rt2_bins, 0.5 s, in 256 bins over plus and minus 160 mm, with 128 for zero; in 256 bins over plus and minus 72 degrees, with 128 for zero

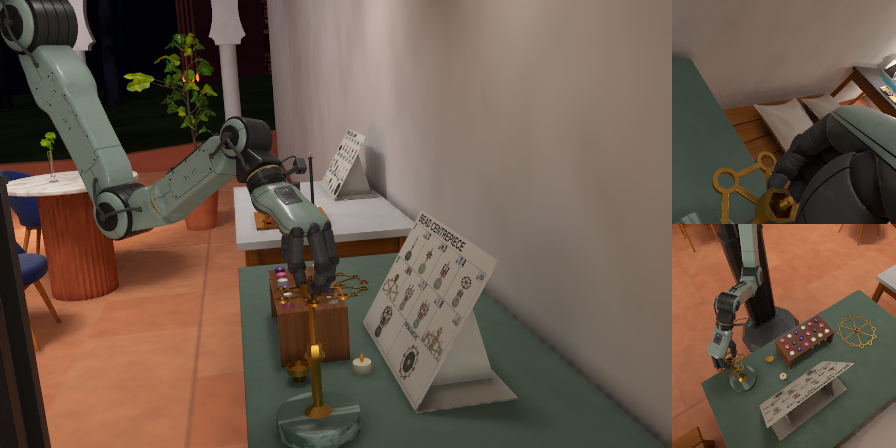R 530 -430 262, 2 -4 -100, 46 -89 5, 27, tips 20 32 148, 31 77 150, 8 77 149, -13 51 67. Camera 400 -1418 594, 17 96 -23, 98 -19 -5

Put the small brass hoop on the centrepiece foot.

0 128 128 115 128 128 128 229 128 128 128 128 128 128 128 128 128 128 128 128
